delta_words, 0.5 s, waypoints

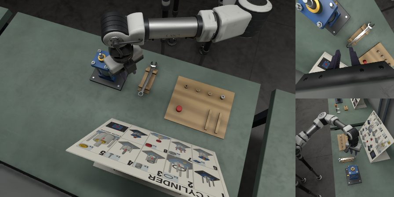R -98 590 299, 0 100 -1, 82 1 58, 28. Base. Camera 747, -5 94 33, 100 5 0

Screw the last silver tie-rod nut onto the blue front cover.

R right 120 down 30 near 40 tipaway 1 ccw 41 B500500500
